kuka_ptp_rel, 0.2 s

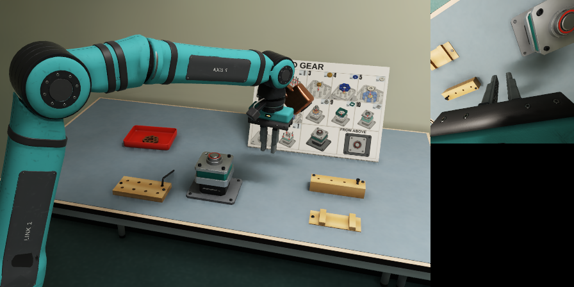R joints 46 15 90 0 75 -29, 572 -538 136, 0 0 -100, 30 95 0, 18. Camera -499 -557 749, 86 14 -49, 15 -99 -1

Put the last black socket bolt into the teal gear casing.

PTP_REL {A1 1.88, A2 3.03, A3 -3.62, A4 -0.10, A5 0.41, A6 -4.52}
